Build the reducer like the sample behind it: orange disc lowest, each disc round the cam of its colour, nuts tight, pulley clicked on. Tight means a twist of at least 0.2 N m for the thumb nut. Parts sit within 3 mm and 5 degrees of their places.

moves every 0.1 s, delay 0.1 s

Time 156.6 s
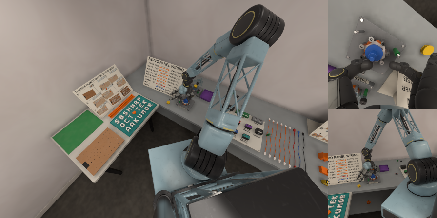C556 R548706419500600500400500510039t500465658i530623659m500527660r470625657e579542359

Rt500504500
Rt500505500
R499499500t500504500
R499490500t500503500
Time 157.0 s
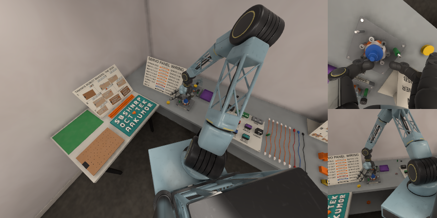C556 R548706419500600500400500510035t500469658i530623659m500527660r470625657e579542359

R502479499
R511471495500498500500
R523472490500495500500t500499500
R540479484500492500500t500499500
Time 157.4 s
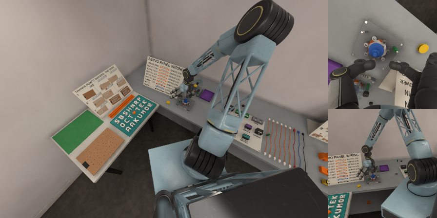C556 R551696417500600500400500508033t500471658i530623659m500527660r470625657e583535350

R552487479500489500500
R558494477500488500500e538496468
R560500476499488500500
R560505476499488500500
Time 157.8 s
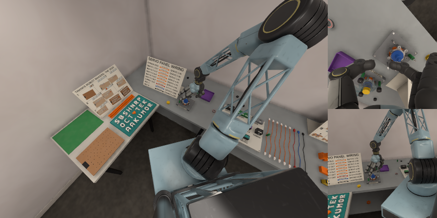C556 R574691408500600501400500491034t500470658i530623659m500527660r470625657e598532336

R559508476500488500500
R558512476500488499500
R557517477499488499500
R553523479499489499500
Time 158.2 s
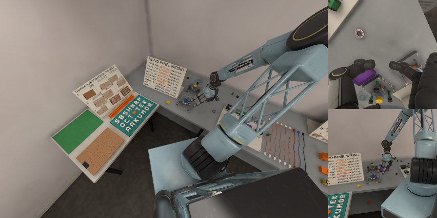C556 R600696398500600500404500472034t500470658i530623659m500527660r470625657e613536326

R548527481500491500500
R534528486500494500500e526520495
R519525492500496499500e516517503
R507515497
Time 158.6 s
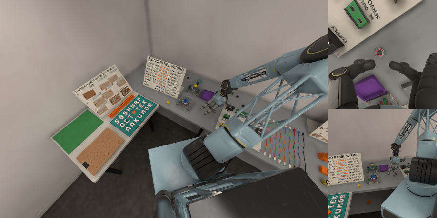C556 R617707390499600500408499460034t500470658i530623659m500527660r470625657e624545323

R501505499
hold
hold
hold
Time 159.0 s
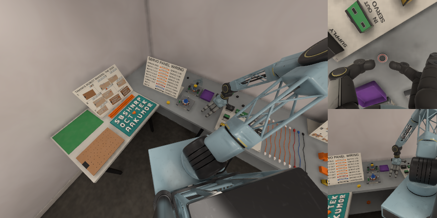C556 R619710390500600500409500459034t500470658i530623659m500527660r470625657e625545324

R499506500
R499512499
R499514499
R499512499
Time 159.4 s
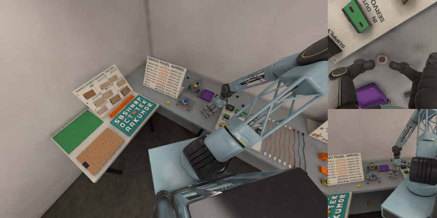C556 R618713390500600500409500459034t500470658i530623659m500527660r470625657e625547326

R500510500
R500507501
hold
hold
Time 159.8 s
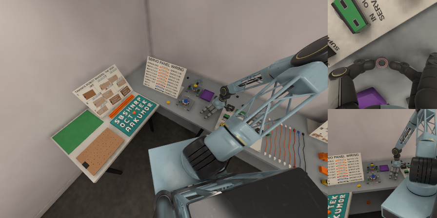C556 R618717390500600500409500459034t500470658i530623659m500527660r470625657e625549329

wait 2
Rt500504500i500502498m500496500
Rt500505500m500495500
Rt500505500m500495500
Rt500504500m500495500
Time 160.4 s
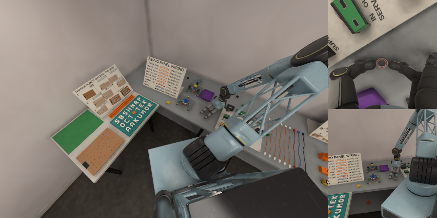C556 R618717390500600500409500459027t500473658i530622659m500524660r470625657e625549329

Rt500503500m500496500
Rt500500499i500502498m500497499r500499501
Rt500502497i500498501m500493496r500493506
Rt500501498i500497503m500496497
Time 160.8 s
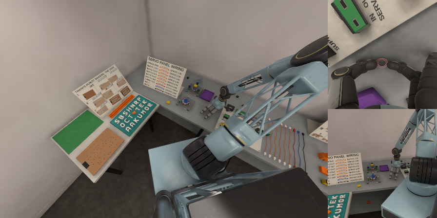C556 R618717390500600500409500459024t500474658i530622660m500522660r470624657e625549329

R495496499t500504498i500497502m500495498r500492506
R487487497i500498501m500494498r500492506
R474479495t500505498i500497503r500492506
R459475494t500505498i500492506m500492497r500492505
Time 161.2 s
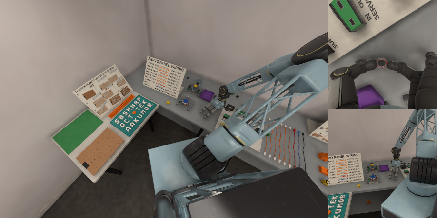C556 R612712388500600500409500459024t500474658i530616664m500521660r470613666e621544328

R447475494t500506498i500492505r500492505
R442476497t500507497i500492505m500491496r500493504e468476503
R441478503i500493504m500490496r500492505e470481506
R441480511500499501500i500492505r500492504
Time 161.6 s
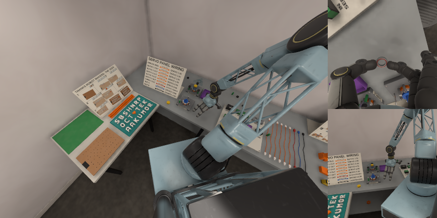C556 R588701387501600500409501459023t500474658i530606671m500521660r470603672e606533330

R442482521
R445484529i500494503r500496502
R450487535i500497501r500497501
R455491540
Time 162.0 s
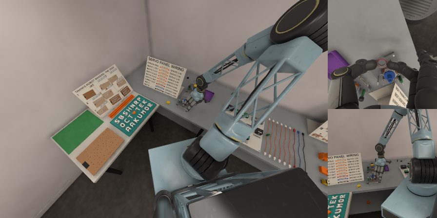C556 R565694399501600500409501459023t500474658i530598675m500521660r470597675e594531338

R463498536i500497501r500498501
R474505527
R486507515
R495504506
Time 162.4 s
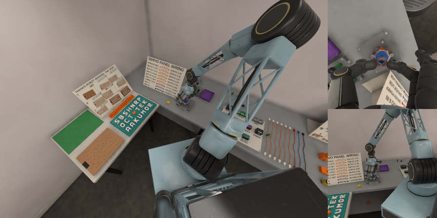C556 R553695411501600500409500459023t500474658i530596676m500521660r470595676e589536348

hold
hold
hold
hold
R501506500
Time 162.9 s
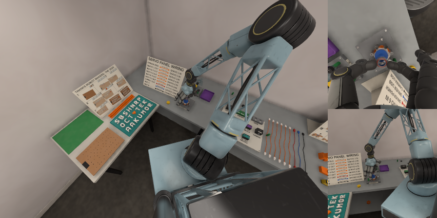C556 R552696411500600500409500459023t500474658i530596676m500521660r470595676e589536348

R502512500
R501511501
R500507502
R500505501
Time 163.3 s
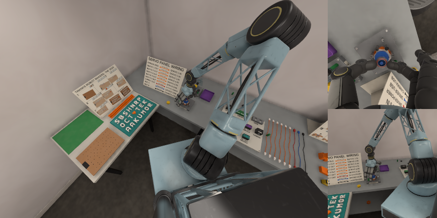C556 R553700412500600500409500459023t500474658i530596676m500521660r470595676e589539351

R500504500e503504502
hold
hold
R500500500
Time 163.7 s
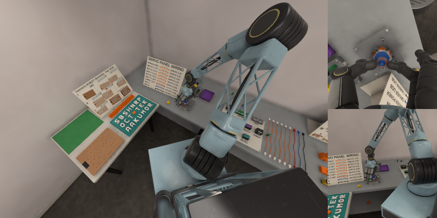C556 R553701412500600500409500459023t500474658i530596676m500521660r470595676e590539351

hold
R500501500
R499507499
R499512498
R499509499
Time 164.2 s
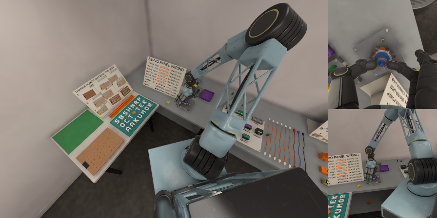C556 R553703411500600500409500459023t500474658i530596676m500521660r470595676e589541353

R500503499
hold
hold
Rt500505498m500492497
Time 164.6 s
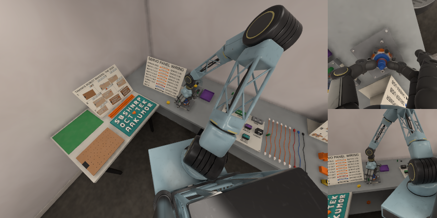C556 R552705411500600500409500459023t500474658i530596676m500521660r470595676e589541354

Rt500502499m500497499
Rt500499500m500501500
hold
Rt500499500m500502500
Rt500498500
Rt500498500m500502500
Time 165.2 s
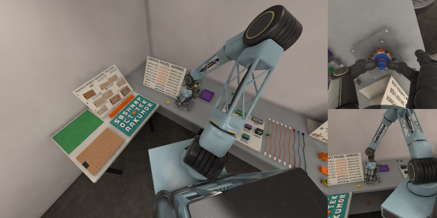C556 R552705411500600500409500459026t500473658i530596676m500522660r470595676e589541354

Rt500499500i500512494m500502500r500512494
Ri500517491r500519489
Rt500501500i500516490r500519489
R500498500i500515489r500516489
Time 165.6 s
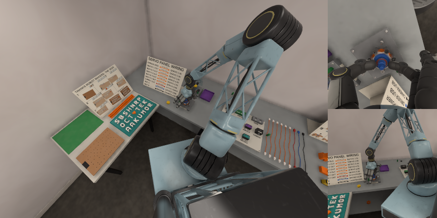C556 R552705411500600500409500459029t500472658i530610668m500524660r470612667e589541354

R500487500i500513490r500511491
R501475500i500510492
R505471501500501500500r500505496
R512474503r500503497
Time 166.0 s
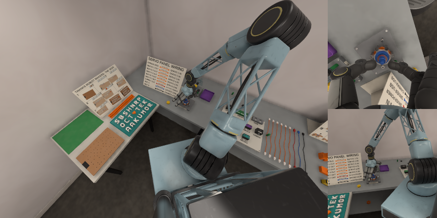C556 R553696411500600501409501459028t500473658i530623658m500524660r470619662e590536348

R528480508500502500500i500501499r500503497
R544487511500504500500r500505496
R555492514500505500500e530507487
R561496515499505500500
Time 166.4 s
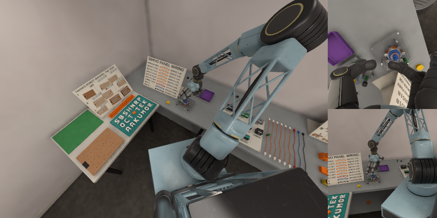C556 R571689416500600501407501464028t500473658i530624657m500524660r470621661e599536341

R563498515500505500500r500505496
R562500516500505500500
R562501516500505500500r500502498
R563502516500505499500
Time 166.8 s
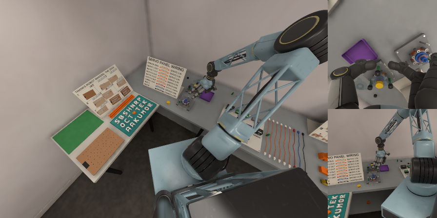C556 R598689423499600500404499471028t500473658i530624657m500524660r470625657e612543337

R562503515501505499500e525520496
R562504515501505499500
R563505515500505499500
R562506516500505499500
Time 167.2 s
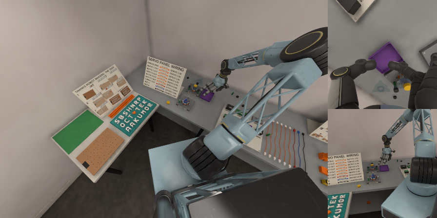C556 R625691430499600500403499478028t500473658i530624657m500524660r470625657e622552337

R561507516501505499500
R562508516501505499500e521531504
R561509516501505499500
R561511515500505499500
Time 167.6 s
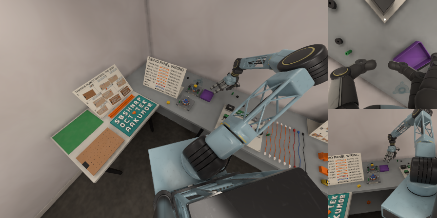C556 R653695437499600500401499485028t500473658i530624657m500524660r470625657e632566339

R559513515500505499500
R555516514501505499500
R542518511501504499500
R526518508
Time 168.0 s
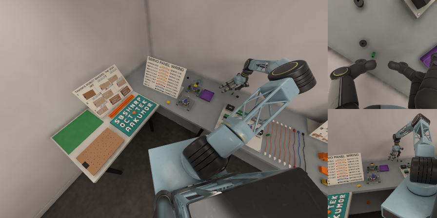C556 R676701442498600500400498492028t500473658i530624657m500524660r470625657e637584344

R511511505
R503504502
hold
R499499500
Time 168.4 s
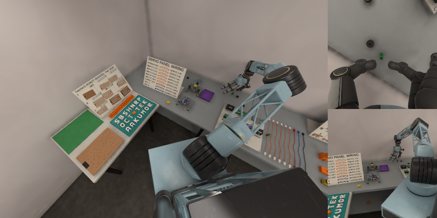C556 R679704443499600500400499492028t500473658i530624657m500524660r470625657e638588346

hold
hold
hold
R500507501t500502500m500498500
R500513501t500505500m500495500
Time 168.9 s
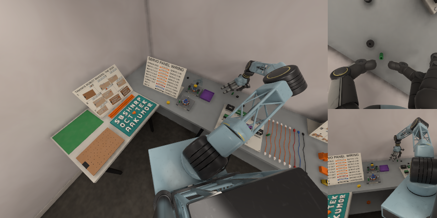C556 R679704443500600500400500492028t500473658i530624657m500524660r470625657e638588346

R500516500500501499500m500495500e504510500
R500513500t500500499m500499500e503509501
R500510499500500500500t500502499i500498502m500496498r500497503e501506502
R500506500t500501500i500501500m500499500r500499500
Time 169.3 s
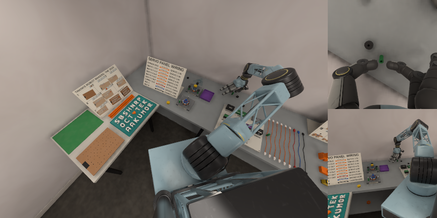C556 R679711443500600500400500493020t500477658i530624657m500520660r470625657e638592347

Rt500500499i500500501m500498499
R500501500t500503499i500496503m500495498r500498502
Rt500500501i500500499m500500501r500504497
Rt500502500i500499500m500498500r500503497
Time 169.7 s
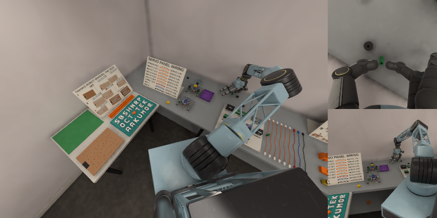C556 R679712443500600500400500493015t500478657i530622660m500516658r470620661e638592347

Rt500501501i500503497m500500502r500504496
Rt500504500m500496501
Rt500505500i500502499
Rt500505500m500495500
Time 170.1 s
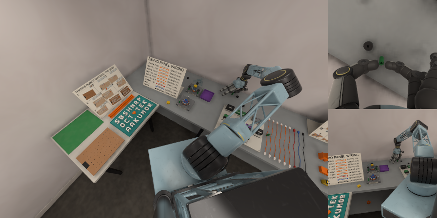C556 R679712443500600500400500493011t500480658i530624657m500515660r470620661e638592347

Rt500504500m500495500
Rt500499500m500499500
Rt500501498i500498502m500496497r500503497
Rt500504497i500493506m500493495r500499500
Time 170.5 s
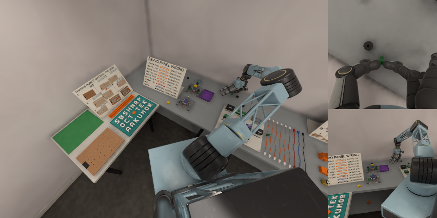C556 R679712443500600500400500493006t500482658i530625657m500512661r470620661e638592347

R499498499t500506497i500493506m500491495r500495504
R492491497t500506497i500492506r500494505
R482483493t500507496i500492506r500495503
R467479488i500492506r500497502
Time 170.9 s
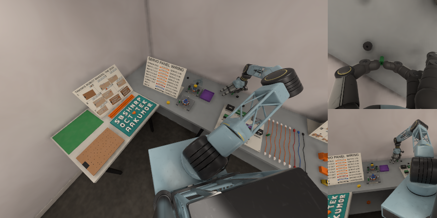C556 R677710442500600500400500493006t500482658i530616664m500512660r470612667e638587345

R454479483i500492505r500497502
R446481480i500492505r500493504e488455484
R444482479i500492505r500495503
R443485478i500492505r500496503
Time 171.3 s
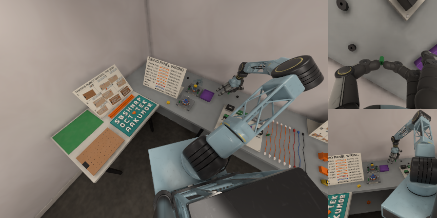C556 R657701435501600501400501493006t500482658i530606671m500512660r470606671e632567339

R442487478r500495502
R442488478r500498501
R442488479e479470492
R441489479r500497501e479472493
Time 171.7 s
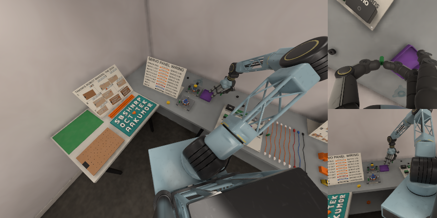C556 R635696426501600501400501493006t500482658i530600675m500512660r470601674e624554336

R442490478r500497501e477473495
R442491478e475475496
R441493479r500496502
R441494479
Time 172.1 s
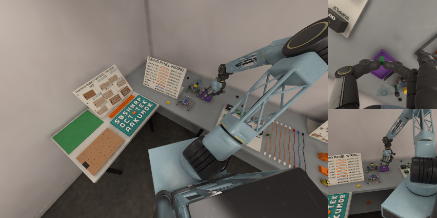C556 R607691416501600501400501493006t500482658i530599675m500512660r470599674e610538333

R441494479
R442495478
R442497478
R443500479
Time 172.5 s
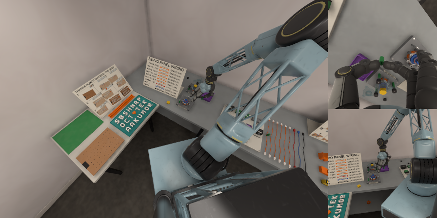C556 R581689406501600501400501493006t500482658i530599675m500512660r470596676e595529334

R447504481e477492507
R460509485e484498509
R474511490e489501511
R487508495e495502507
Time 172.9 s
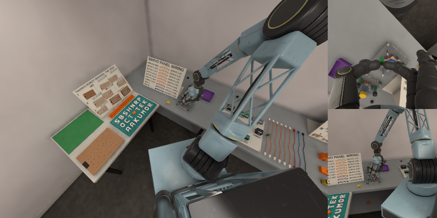C556 R561691398501600500400501493006t500482658i530599675m500512660r470596676e586527338

hold
hold
hold
hold
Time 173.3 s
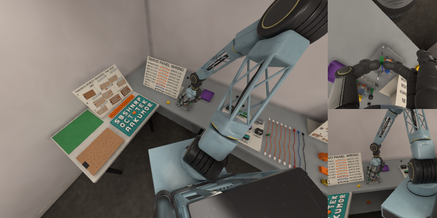C556 R559693398501600500400501493006t500482658i530599675m500512660r470596676e586527338

R500501500
R500502500
R500504502
R500505503
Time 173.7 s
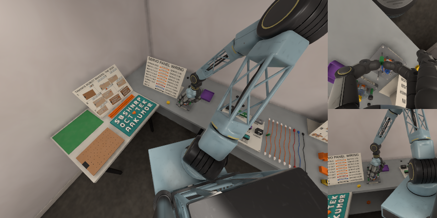C556 R559694398501600500400501493006t500482658i530599675m500512660r470596676e586528339

R500505501
R500504500
hold
R500501500
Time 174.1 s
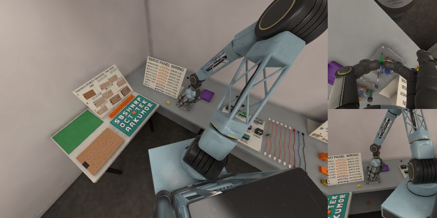C556 R559695398501600500400501493006t500482658i530599675m500512660r470596676e586529341

hold
hold
R500506500
R500513500
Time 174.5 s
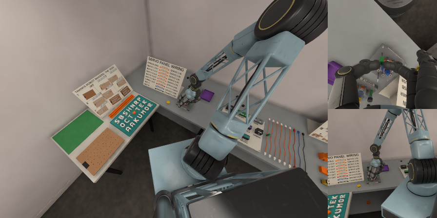C556 R559696398501600500400501493006t500482658i530599675m500512660r470596676e586530342

R500517500
R500517500
R500516500
R500514500
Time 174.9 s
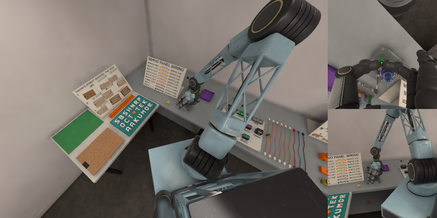C556 R559703398500600500400500493006t500483658i530599675m500512660r470596676e586533346

R500508500
hold
R500500499
hold
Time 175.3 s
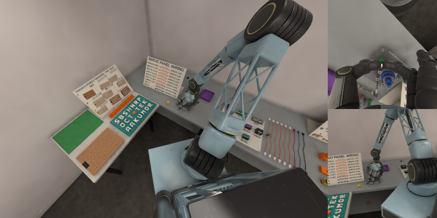C556 R559706398501600500400501493006t500483658i530599675m500512660r470596676e585535349

Rt500505497m500493497r500499500
Rt500502499m500498499
R500500500t500499500m500501500r500501500
Rr500501500
Rt500498500m500501500
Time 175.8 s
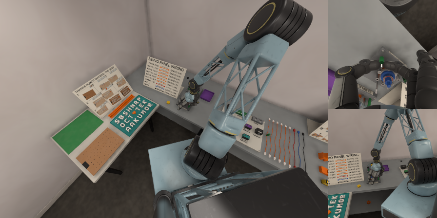C556 R559706398501600500400501493007t500482658i530599675m500512660r470596676e585535349

Rt500498500i500505497m500503500r500505497
Rt500495500i500514491m500506500r500516491
Rt500497500i500515491r500517490
Ri500515490m500504500r500516489
